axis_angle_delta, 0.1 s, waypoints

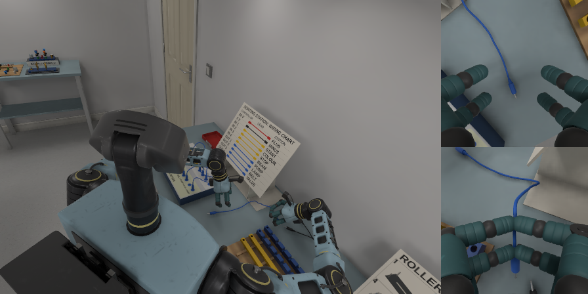R 572 -176 68, 9 73 -67, 99 -12 0, 0, tips 19 -5 109, 19 6 109, -19 6 109, -19 -6 108. L 485 10 108, 11 -23 -97, -90 -44 0, 54, tips 19 35 118, 19 -35 118, -19 -35 118, -19 36 118. Base. Camera -139 -256 862, 73 37 -58, 51 -86 9

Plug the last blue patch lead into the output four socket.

right position: -1.8 0.1 3.3; rotation: -0.67 0.68 0.30 9.6; thumb: 0.0 1.4 -1.3; index: 0.0 -2.0 -2.0; middle: 0.0 -1.8 -1.9; ring: 0.0 1.8 -1.8
left position: 0.6 1.0 -4.0; rotation: 0.48 0.22 0.85 12.0; gripper: 3.0; thumb: 0.0 -1.4 -0.9; index: 0.0 1.3 -0.9; middle: 0.0 1.3 -0.9; ring: 0.0 -1.3 -0.9
base: 0.0 0.0 0.1
